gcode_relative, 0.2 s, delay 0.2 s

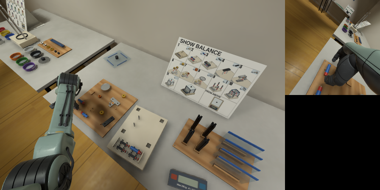R 271 647 49, 0 0 -100, -28 96 0, 39, tips 20 16 149, 19 95 150, 8 52 89, -14 48 79. Base. Camera 347 68 661, 34 50 -79, 80 -60 -3

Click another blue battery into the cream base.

G91 G1 X-0.1 Y0.3 Z-1.3 A0.0 B0.0 C0.0 S40.9
